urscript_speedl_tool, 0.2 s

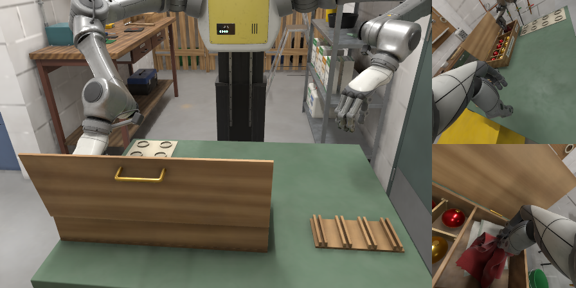R -285 463 627, 0 100 0, -31 0 -95, 0, tips 16 38 135, 26 52 135, 6 55 137, -12 51 132. L 349 376 815, 0 100 0, 85 0 53, 50, tips 13 -18 134, 25 -84 135, 6 -84 135, -11 -84 131. Base. Camera 539, -1 47 88, 100 3 0

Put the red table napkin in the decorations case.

speedl(in_tool([0.001, 0.000, 0.024, 0.00, 0.00, 0.00]), a=5) # right
rq_move(255) # right
set_thumb([0.000, 0.000, 0.000]) # right
set_index([0.000, 0.000, 0.000]) # right
set_middle([0.000, 0.000, 0.000]) # right
set_ring([0.000, 0.000, 0.000]) # right
speedl(in_tool([0.000, 0.000, 0.000, 0.00, 0.00, 0.00]), a=5) # left
rq_move(133) # left
set_thumb([0.000, 0.000, 0.000]) # left
set_index([0.000, 0.000, 0.000]) # left
set_middle([0.000, 0.000, 0.000]) # left
set_ring([0.000, 0.000, 0.000]) # left
set_base([0.000, 0.000, 0.00])
